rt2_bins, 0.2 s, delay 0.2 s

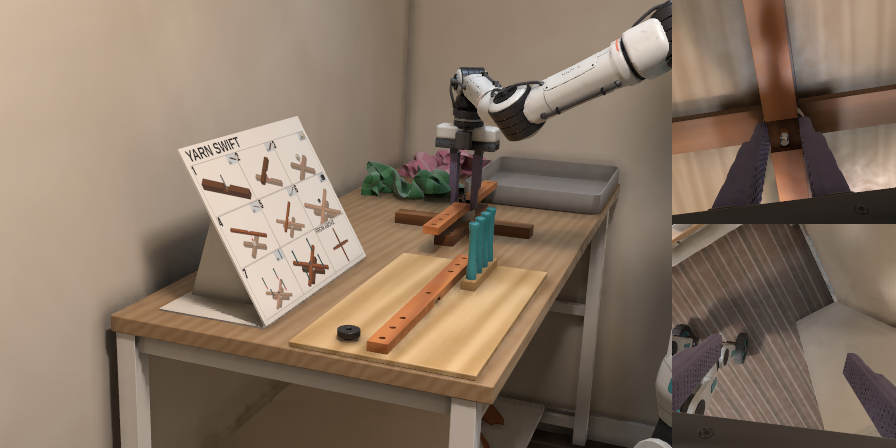R 386 -422 385, 0 0 -100, 0 -100 0, 128. L 574 241 60, 0 0 -100, -81 -59 0, 32. Base. Camera -950 1469 512, 83 -49 -25, -51 -86 2

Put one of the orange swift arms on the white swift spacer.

0 128 128 128 128 128 128 0 128 128 128 128 128 128 168 128 128 128
